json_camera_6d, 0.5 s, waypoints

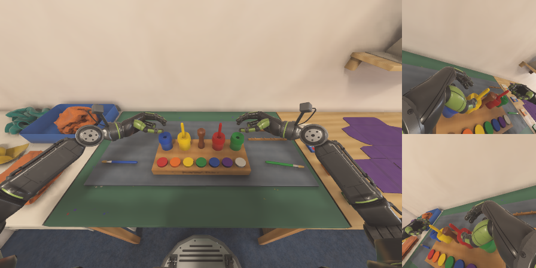R 157 -34 523, -94 24 24, 0 -70 71, 31, tips 15 24 124, 24 70 126, 7 70 125, -10 40 66, -21 39 59. L -155 -31 527, 94 24 23, -1 70 -71, 31, tips 15 -24 124, 24 -69 125, 6 -70 125, -10 -40 66, -21 -39 60. Base. Head 0 45. Camera 530, 0 -71 -71
{"right": {"position": [0.157, -0.034, 0.523], "rotation": [-0.341, -0.670, -0.659, 0.002, -0.702, 0.713], "gripper": 0.031, "thumb": [0.015, 0.024, 0.124], "index": [0.024, 0.070, 0.126], "middle": [0.007, 0.070, 0.125], "ring": [-0.010, 0.040, 0.066], "little": [-0.021, 0.039, 0.059]}, "left": {"position": [-0.155, -0.031, 0.527], "rotation": [0.332, -0.669, -0.665, -0.009, 0.702, -0.712], "gripper": 0.031, "thumb": [0.015, -0.024, 0.124], "index": [0.024, -0.069, 0.125], "middle": [0.006, -0.070, 0.125], "ring": [-0.010, -0.040, 0.066], "little": [-0.021, -0.039, 0.060]}, "base": [0.000, 0.000, 0.000], "head": [0.000, 0.785]}

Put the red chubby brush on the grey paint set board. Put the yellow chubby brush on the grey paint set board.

{"right": {"position": [0.095, -0.031, 0.537], "rotation": [-0.230, -0.696, -0.680, 0.007, -0.700, 0.714], "gripper": 0.031, "thumb": [0.015, 0.024, 0.124], "index": [0.024, 0.070, 0.126], "middle": [0.007, 0.070, 0.126], "ring": [-0.010, 0.040, 0.066], "little": [-0.021, 0.039, 0.059]}, "left": {"position": [-0.093, -0.028, 0.541], "rotation": [0.221, -0.695, -0.684, -0.009, 0.700, -0.714], "gripper": 0.031, "thumb": [0.015, -0.023, 0.124], "index": [0.024, -0.070, 0.125], "middle": [0.006, -0.071, 0.125], "ring": [-0.010, -0.040, 0.066], "little": [-0.022, -0.039, 0.060]}, "base": [0.000, 0.000, 0.000], "head": [-0.004, 0.783]}
